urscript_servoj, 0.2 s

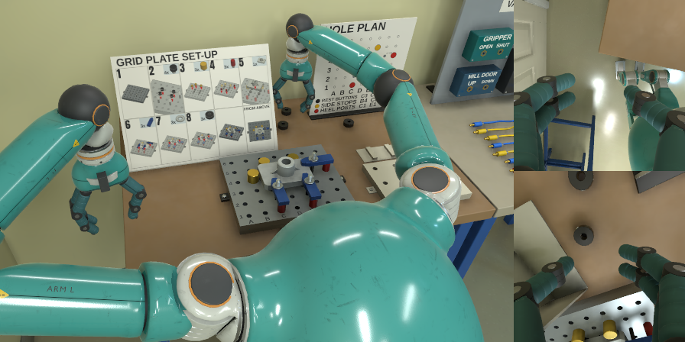R joints 114 60 -66 57 -89 103 -31, 644 -301 88, -1 0 -100, -58 -81 1, 49, tips 0 -37 145, 12 29 147, -12 29 146. L joints 136 104 -73 128 -56 105 -37, 340 299 187, 0 0 -100, -10 -99 0, 54, tips 0 36 145, 12 -34 146, -12 -35 146. Torso joints 378. Base. Camera -269 360 787, 65 -39 -65, -49 -87 3
servoj([1.9852, 1.0430, -1.1563, 0.9993, -1.5520, 1.7928, -0.5334]) # right
rq_move(155) # right
set_thumb([0.000, -0.037, 0.145]) # right
set_index([0.012, 0.029, 0.147]) # right
set_middle([-0.012, 0.029, 0.146]) # right
servoj([2.3795, 1.8170, -1.2780, 2.2292, -0.9690, 1.8314, -0.6521]) # left
rq_move(147) # left
set_thumb([0.000, 0.036, 0.145]) # left
set_index([0.012, -0.034, 0.146]) # left
set_middle([-0.012, -0.035, 0.146]) # left
set_torso([0.378])
set_base([0.000, 0.000, 0.0000])

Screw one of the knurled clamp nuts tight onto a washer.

servoj([1.9659, 0.9587, -1.1753, 0.9022, -1.5883, 1.7300, -0.5416]) # right
rq_move(162) # right
set_thumb([0.000, -0.032, 0.146]) # right
set_index([0.012, 0.030, 0.147]) # right
set_middle([-0.012, 0.030, 0.147]) # right
servoj([2.3794, 1.8171, -1.2780, 2.2296, -0.9685, 1.8302, -0.6519]) # left
rq_move(146) # left
set_thumb([0.000, 0.037, 0.145]) # left
set_middle([-0.012, -0.036, 0.146]) # left
set_base([0.000, 0.000, -0.0001])
